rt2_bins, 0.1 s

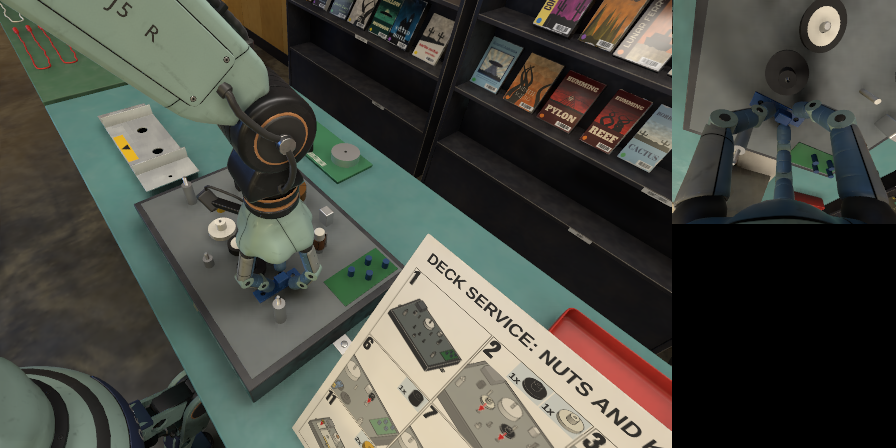R 293 -50 868, 1 0 -100, 100 -8 1, 24, tips 0 -20 146, 17 10 146, -17 10 146. Base. Camera 138 -286 1295, 49 45 -75, 72 -69 6

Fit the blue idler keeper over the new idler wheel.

0 128 128 128 128 128 128 231 128 131 126 124 126 126 132 126 126 128 128 128
